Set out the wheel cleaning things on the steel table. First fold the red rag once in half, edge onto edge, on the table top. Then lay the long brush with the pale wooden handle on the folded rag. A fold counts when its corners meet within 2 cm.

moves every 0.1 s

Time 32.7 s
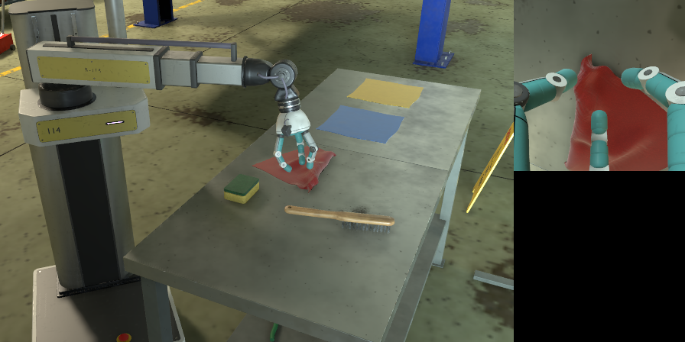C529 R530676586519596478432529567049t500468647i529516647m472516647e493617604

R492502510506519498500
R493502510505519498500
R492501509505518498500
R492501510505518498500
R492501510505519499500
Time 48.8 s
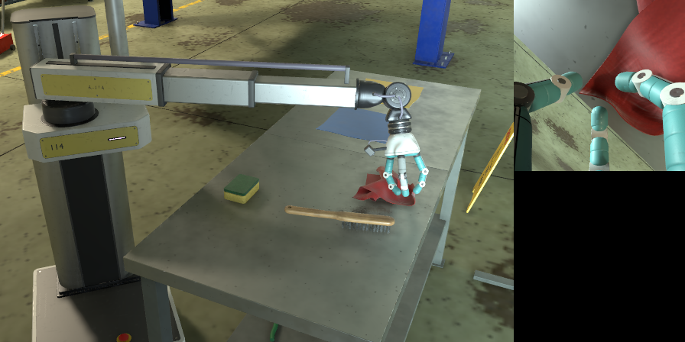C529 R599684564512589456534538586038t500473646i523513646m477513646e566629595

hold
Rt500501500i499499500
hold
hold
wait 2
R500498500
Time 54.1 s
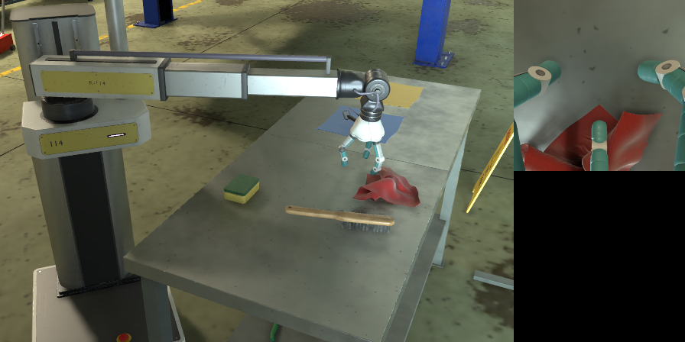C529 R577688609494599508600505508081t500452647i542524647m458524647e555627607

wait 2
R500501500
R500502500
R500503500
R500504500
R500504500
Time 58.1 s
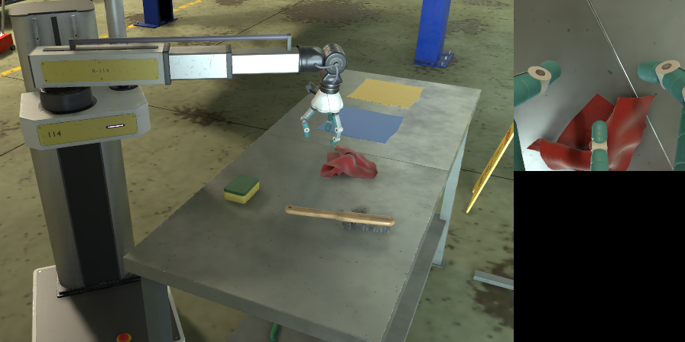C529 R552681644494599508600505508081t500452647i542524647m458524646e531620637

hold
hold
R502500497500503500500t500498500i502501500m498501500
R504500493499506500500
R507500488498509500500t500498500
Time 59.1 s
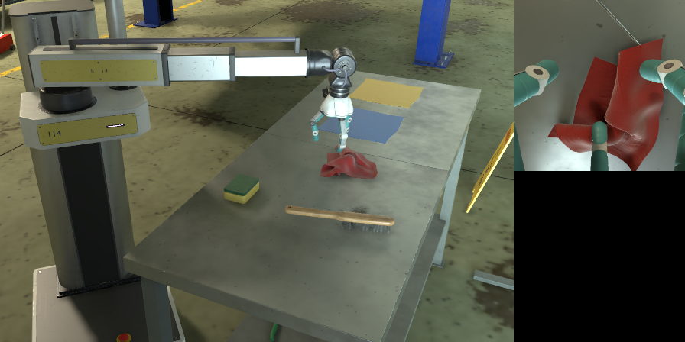C529 R560681632496600505596505473085t500450647i544525647m457525646e536620629

R512500480498516499500
R512500480498516499500
R512500480498517499500
R512500481498517499500
R511500483498515499500
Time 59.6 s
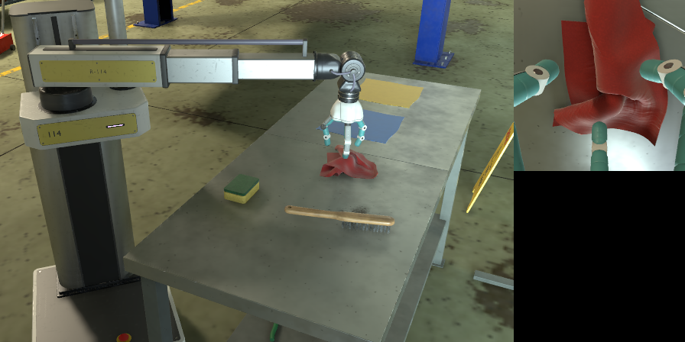C529 R566681622499600502584502445085t500450647i544525647m457525646e541620622

R509500485498512499500
R506500489498509500500
R504500493499506500500
R502500497
hold
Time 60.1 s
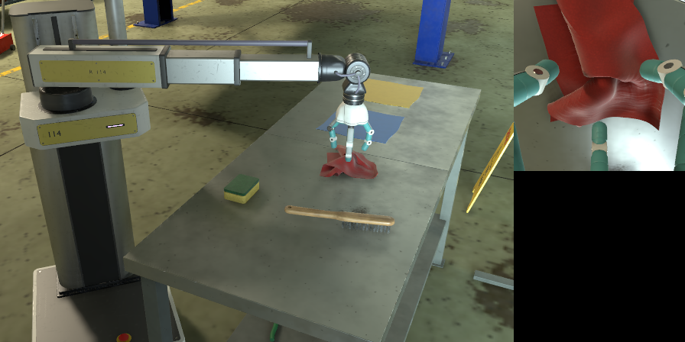C529 R569681617500600500576500435085t500450647i544525647m457525646e544620618

hold
R500502500
R500508500e500509500
R500516500e500516500
R500519500e499519500
R500516500e499516500
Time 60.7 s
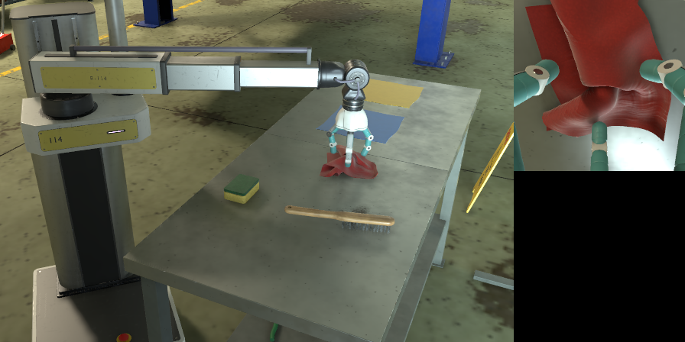C529 R569687617500600500577500436085t500450647i544525647m457525646e543625618

hold
hold
hold
hold
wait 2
R500501500
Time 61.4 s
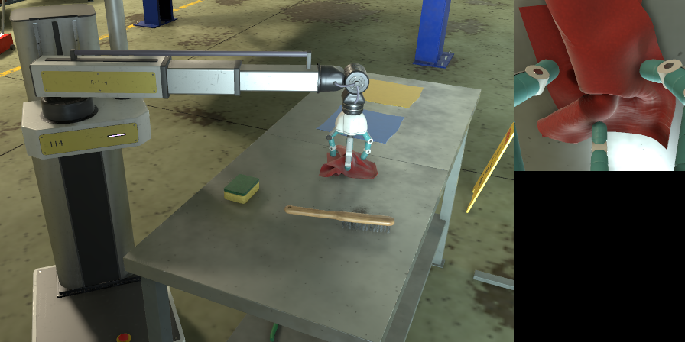C529 R569688617500600500577500436085t500450647i544525647m457525646e544627618

R500502500
R500503500
R500503500
R500504500
R500504500
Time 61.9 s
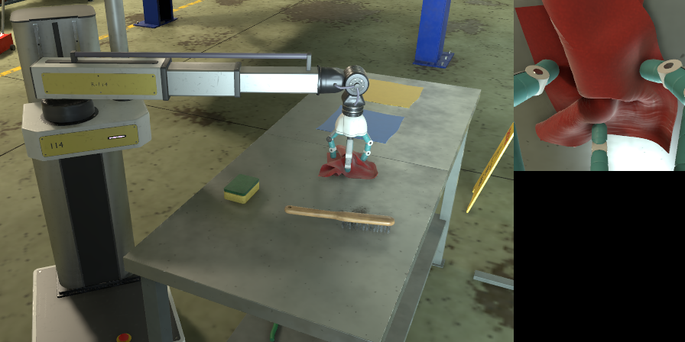C529 R569690617500600500577500436085t500450647i544525647m457525646e544628618

R499505500
R499504500
R500500500
Rm498500501
hold
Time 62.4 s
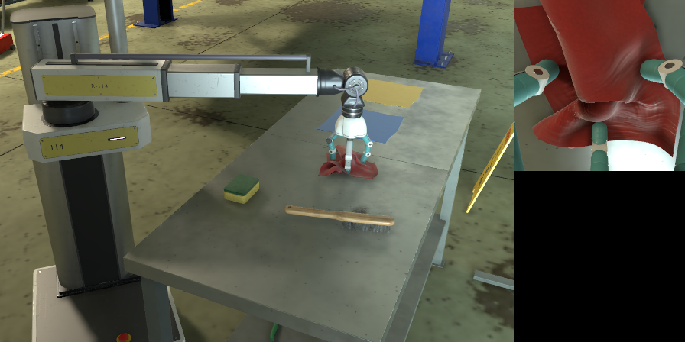C529 R569691617500600499577500436085t500449647i544525646m457525646e543629619

hold
Rm499500501
hold
hold
R500501500
R500502500m498500501
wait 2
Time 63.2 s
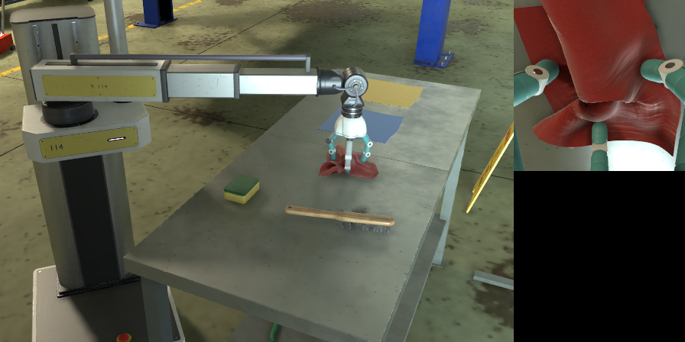C529 R569691617500600499577499436085t500449647i544526646m457525646e543630619

Ri499499501m498500501
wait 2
R500501500500500500500
R500501500499500499500t500498500i501500501m496501501
R500501500499500499500t500494500i504502501m492503501
Rt500488501i509504501m488505501
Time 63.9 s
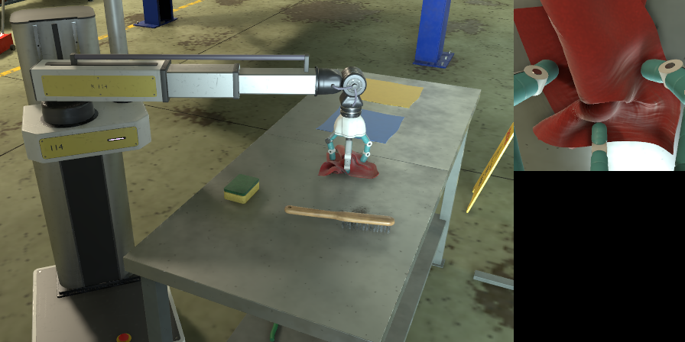C529 R568691617501600498577497436089t500448646i545526647m454527647e543630620

Rt500483500i513506500m485508500
Rt500480499i517508499m483509498
Rt500481499i516508499m485509498
R501501500t500487499i512506499m490506498
Ri506503499
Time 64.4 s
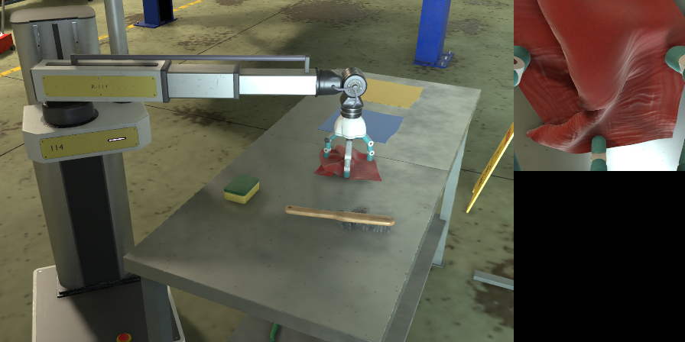C529 R569691617501600498577498436136t500423645i565537646m434537645e543630619

Rt500499499i502501499m499501499
Rt500514502i495498502m506497502
Rt500525503i483491504m519490505
Rt500535501i468482503m533482503
Rt500542497i454474496m545475496
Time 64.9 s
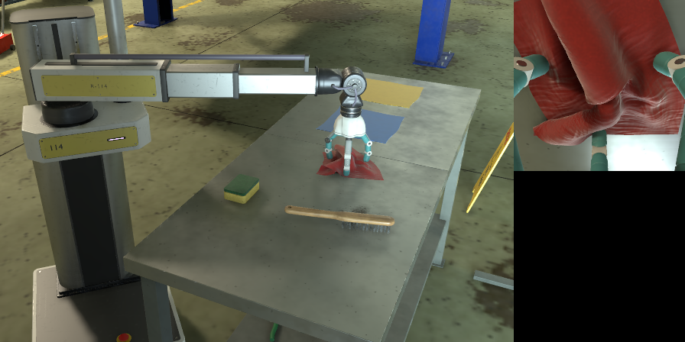C529 R568691617501600498577498436095t500448647i550529649m451529649e543630619

Rm539478495
R501502500500500501500t500517496i475485493m524486493
R500500500t500508498i494496496m506496496
Rt500501501i507503501m493503501
Rt500510501i500500501m500500501
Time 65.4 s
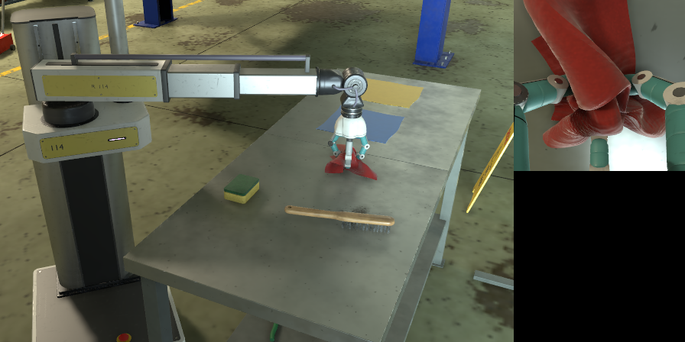C529 R569691617501600498577498436036t500473643i522513643m478513643e543630620

Rt500506502i502501502m498501502
Rt500504501i502501501m499501501
Rt500501501i502501501
Rt500500501i502501501m498501501
Ri502501501m498501501
Rt500499501i502501501m498501501
Rm498501501
R500500500
R500499500t500498501i501501501
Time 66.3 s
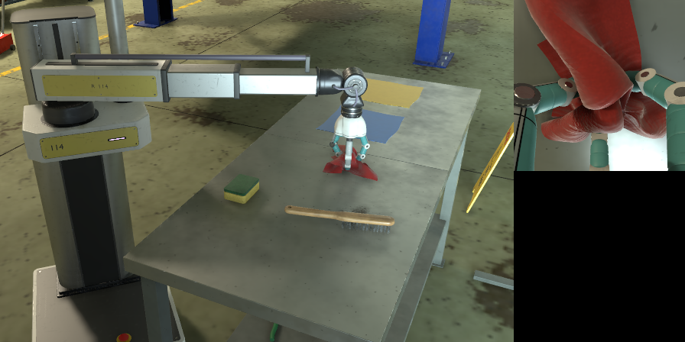C529 R569691617501600498577498436036t500480645i525514645m475514646e543630620

hold
Ri501501501
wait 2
Rt500499501i501500500m499501501
Rt500491502i506503501m494504501
Rt500478502i514508501m486508501
Rt500471500i518510500m482510500
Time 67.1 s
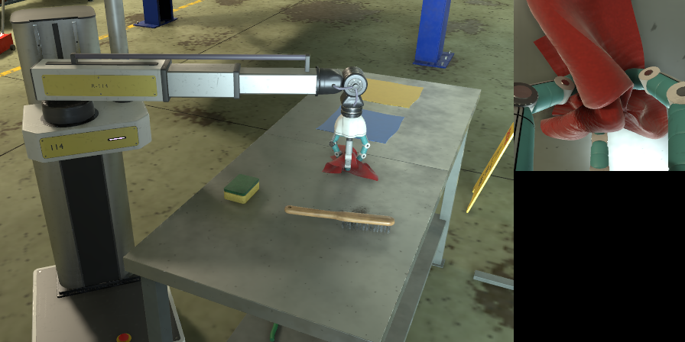C529 R569691617501600498577498436050t500472647i531518647m469518647e543629620

Rt500473500i516509500m485508500
Rt500479499i513507499
Rt500486499i509505499
Rt500491499i506504499m497502500
Ri503502500
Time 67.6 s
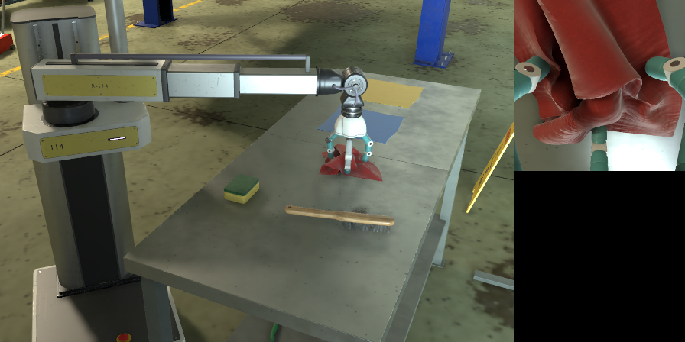C529 R569691617501600498577498436096t500441646i549528646m455526647e543630620

Rt500506501i494497501m506497500
Rt500516500i484491499m515492498
Rt500523499i475486497m523487495
Rt500521497i476486495m522487494
Rt500515498i485491497m514492497
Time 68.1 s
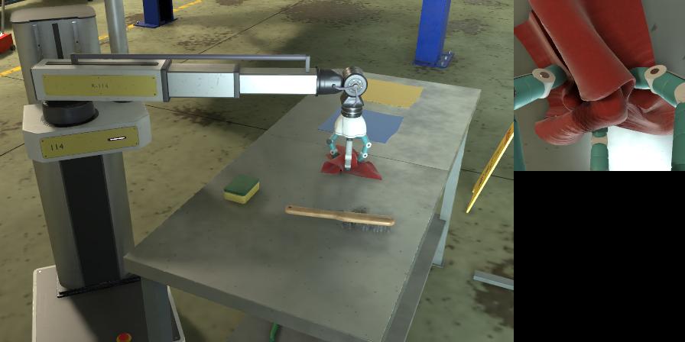C529 R569691617501600498577498436059t500458645i532519645m471517644e543630620

Rt500512499i490494498m510494499
Rt500508500i495497500
Ri498499501m502499501
Rt500502501i501500502m499500502
Rt500500501i502501502m498501502
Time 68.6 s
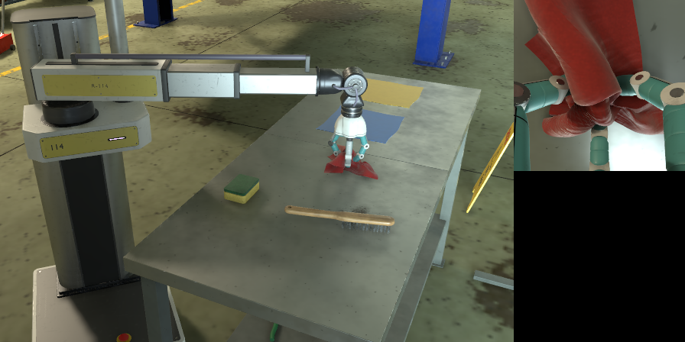C529 R569691617501600498577498436030t500473644i520511643m483510643e543629620

Rt500499501i502501502m498501502
Rt500499501
Ri502501501m498501501
Rt500499501i502501501
Rt500495503i506503503m494503503
Rt500475506i522513506m477513507
Rt500455503i537521503m459524503
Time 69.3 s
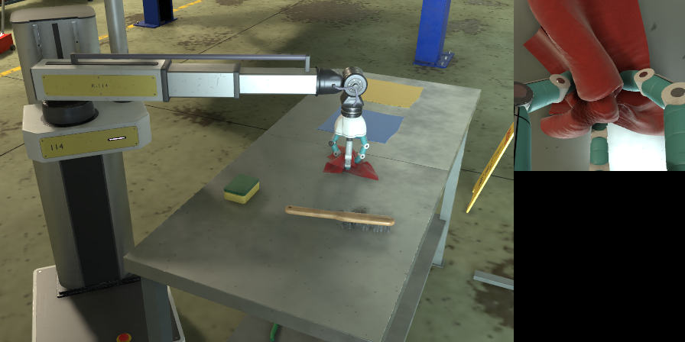C529 R569691617501600498577498436045t500469647i527516648m475515648e543629619

Rt500451500i540523500m455526499
R502503500500500500500t500457494i540523493m458524492
R502503500t500473491i530517490m471517489
Rt500482492i520511491m481511491
Rt500495498i504502498m498501499
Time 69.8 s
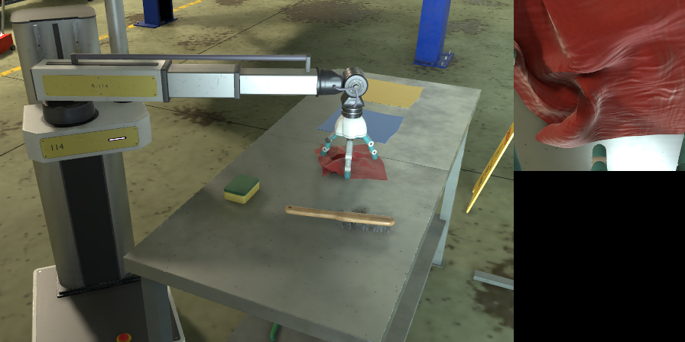C529 R569691617501600498577499436142t500410643i580546642m419547642e543630619

Rt500506503i493496503m508495504
Rt500510505i490494505m511494505
Rm506496503
hold
Rt500502501i498499501
